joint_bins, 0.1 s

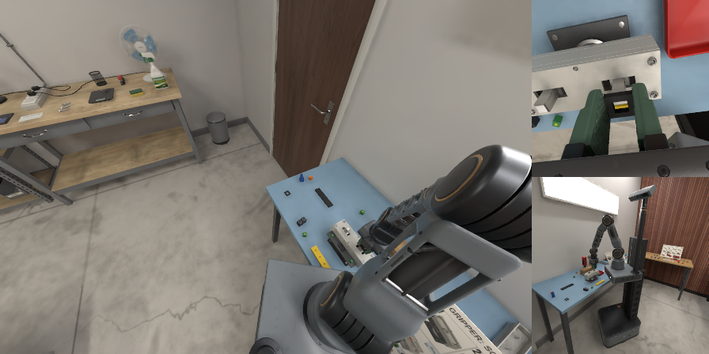R joints 33 15 144 0 20 22, 286 -149 961, 0 0 -100, -82 -57 0, 25. Torso joints 594. Base. Camera 15 178 1617, 63 10 -77, 16 -99 0

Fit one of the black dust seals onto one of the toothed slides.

128 130 128 128 126 128 1 128 128 128 128
